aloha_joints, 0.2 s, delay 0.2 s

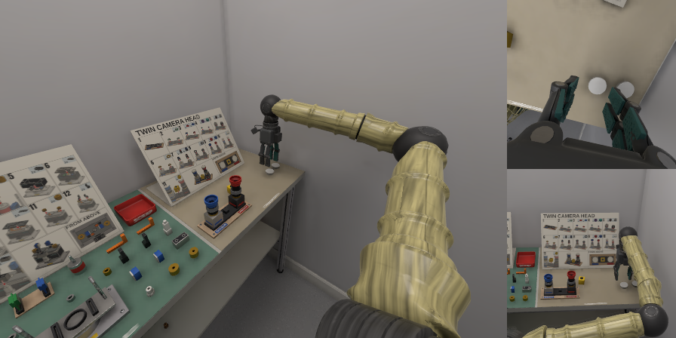R joints 142 76 44 96 -78 -95 5, 651 -626 83, -1 1 -100, 19 -98 -1, 54. Torso joints 422. Base. Head -41 31. Camera 118 -62 493, 64 -57 -51, -66 -75 0
[2.482, 1.325, 0.773, 1.673, -1.359, -1.657, 0.082, 0.49, 0.422, 0.000, 0.000, 0.000, -0.723, 0.536]

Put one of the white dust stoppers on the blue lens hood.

[2.461, 1.328, 0.752, 1.668, -1.382, -1.616, 0.070, 0.49, 0.422, 0.000, 0.000, 0.000, -0.722, 0.537]
